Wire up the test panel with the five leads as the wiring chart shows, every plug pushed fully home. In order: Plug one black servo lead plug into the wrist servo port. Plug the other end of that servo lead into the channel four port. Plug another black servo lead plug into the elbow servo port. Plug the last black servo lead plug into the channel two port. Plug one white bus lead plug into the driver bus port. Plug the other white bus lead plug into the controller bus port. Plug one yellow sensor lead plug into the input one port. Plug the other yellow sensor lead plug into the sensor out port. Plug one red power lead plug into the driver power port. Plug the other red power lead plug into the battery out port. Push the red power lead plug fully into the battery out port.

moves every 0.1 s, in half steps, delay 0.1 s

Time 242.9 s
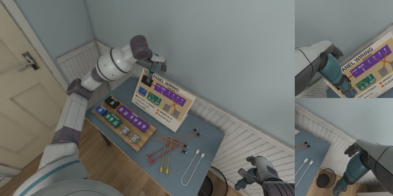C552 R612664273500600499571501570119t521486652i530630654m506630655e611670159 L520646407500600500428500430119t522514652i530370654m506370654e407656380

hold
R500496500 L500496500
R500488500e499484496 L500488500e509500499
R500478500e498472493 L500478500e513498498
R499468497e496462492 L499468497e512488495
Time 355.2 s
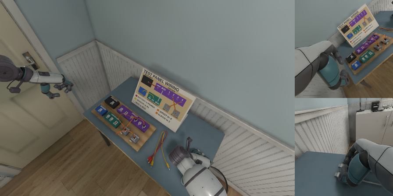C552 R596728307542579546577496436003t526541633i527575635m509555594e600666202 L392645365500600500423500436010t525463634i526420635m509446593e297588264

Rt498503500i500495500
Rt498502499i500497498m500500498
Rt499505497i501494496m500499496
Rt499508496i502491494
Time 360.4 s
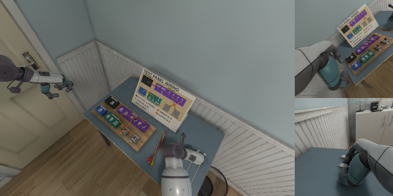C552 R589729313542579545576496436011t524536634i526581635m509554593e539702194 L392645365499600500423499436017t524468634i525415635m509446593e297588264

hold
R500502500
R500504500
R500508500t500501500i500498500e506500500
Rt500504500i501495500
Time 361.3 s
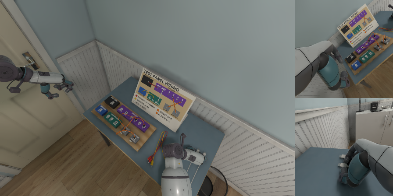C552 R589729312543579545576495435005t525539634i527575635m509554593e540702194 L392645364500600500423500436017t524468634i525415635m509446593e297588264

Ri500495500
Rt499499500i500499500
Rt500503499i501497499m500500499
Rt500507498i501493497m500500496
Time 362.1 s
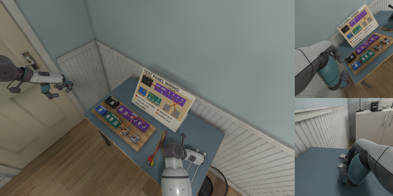C552 R589729313542579545576496436002t525541633i527572635m509554588e540702194 L392645365500600500423500436017t524468634i525415635m509446593e297588264

Rm500500496
hold
Rm500500496
hold
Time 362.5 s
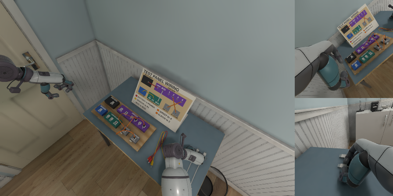C552 R589729313542579545576496436002t525541633i527572635m509554583e540702194 L392645365500600500423500436017t524468634i525415635m509446593e297588264

hold
Rm500501498
hold
R500500500
hold
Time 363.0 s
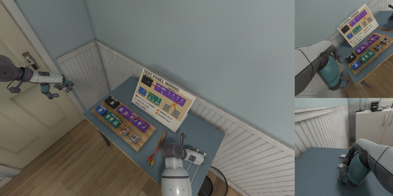C552 R589729313542579545576496436002t525541633i527572635m509555580e540702194 L392645365500600500423500436017t524468634i525415635m509446593e297588264

hold
hold
Rt501508497i502492496m500501499
Rt500503499i500497499m500500499
Rt500499500i500501500m500499500
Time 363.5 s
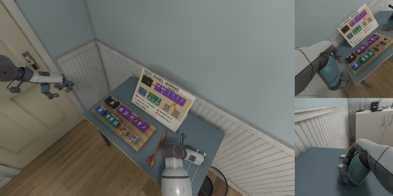C552 R589729313542579545576496436002t525541633i527572636m509555579e540702194 L392645365500600500423500436017t524468634i525415635m509446593e297588264

Rm500499501
Rt500499500i500501500
Rt500499500i500501500
Rt500497500i499503500
Rt500493500i499508500m500500503
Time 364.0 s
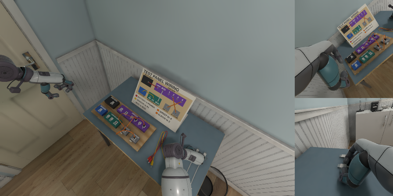C552 R589729313542579545576496436004t524539633i527573636m509555580e540702194 L392645365500600500423500436017t524468634i525415635m509446593e297588264

Rt500492500i499508499m500500507
Rt500493500m500499509
Ri500501500m500500508
Rt499498500m500500506
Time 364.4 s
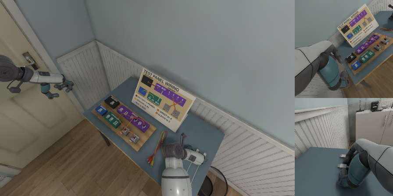C552 R589729313542579545576496436016t525531633i526581635m509554587e540702194 L392645365499600500423500436017t524468634i525415635m509446593e297588264

hold
Rt499500501m500500502
Rt499501501
hold
R501494503t500502500
R505486504
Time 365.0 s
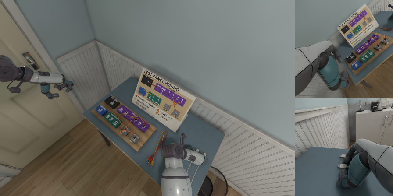C552 R589729313542579545576496436016t524531634i526581636m509554592e540702194 L392645365500600500423500436017t524468634i525415635m509446593e297588264

R505492506t500502500
R503508503t500502500
Rt500503500
R500504500
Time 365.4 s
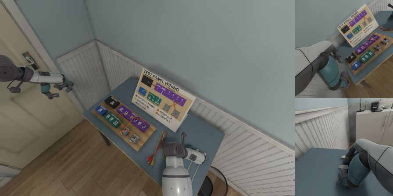C552 R590728313542579545576496436014t524534634i526581636m509554592e540702195 L392645365499600500423499436017t524468634i525415635m509446593e297588264

hold
hold
R498500499
R496500499
R494502498
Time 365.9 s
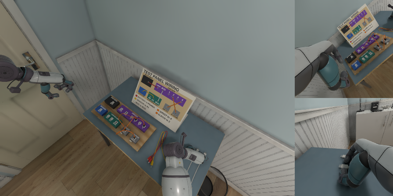C552 R589728313542579545576496436011t524536634i526580636m509554592e540702195 L392645365499600500423499436017t524468634i525415635m509446593e297588264

R494502498
R496504499
R500508500
hold
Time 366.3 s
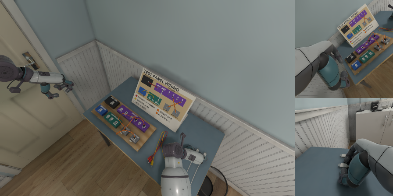C552 R588729313542579545576496436011t524536633i526580636m509554592e539702194 L392645365500600500423500436017t524468634i525415635m509446593e297588264

hold
Ri500498500
Rt499503500i501495500
Ri501495500
Ri501495500
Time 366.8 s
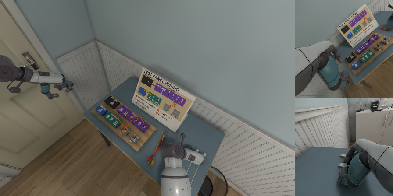C552 R588729313542579545576496436009t525537633i526579636m509554592e539702194 L392645365500600500423500436017t524468634i525415635m509446593e297588264

Rt499503500i500495500
Rt499503500i500495500
Rt499504500i501495500
Rt499501500i500500499
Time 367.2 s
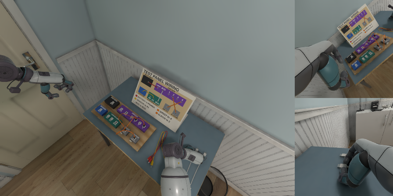C552 R588729313542579545576496436005t525538633i527572636m509554592e539702194 L392645365500600500423500436017t524468634i525415635m509446593e297588264

Rt499503499i501497498
Rt500506497i501494496m500500496
R502504501t500509497i502491496
Rm500500496
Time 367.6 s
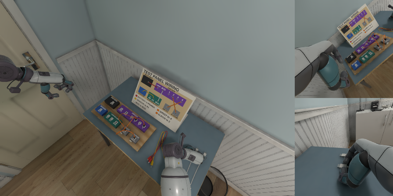C552 R588729313542579545576496436003t526539633i527571635m509554591e539702194 L392645365500600500423500436017t524468634i525415635m509446593e297588264

Rt499509497m500500496
Ri501491496m500500496
Rt500509497m500500496
Rt500511496i501490495m500500496
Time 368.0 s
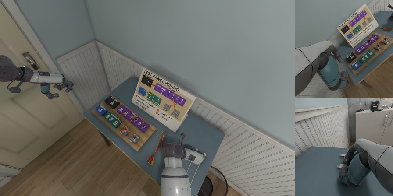C552 R588729313542579545576496436002t525540633i528570635m509554586e539702194 L392645365500600500423500436017t524468634i525415635m509446593e297588264

R503498499t501517492i502484491m500500496
R503492499t501519491i503483490
R502480501500500500500m500501497
R502470501t502514494i498486492m500501497e512496502
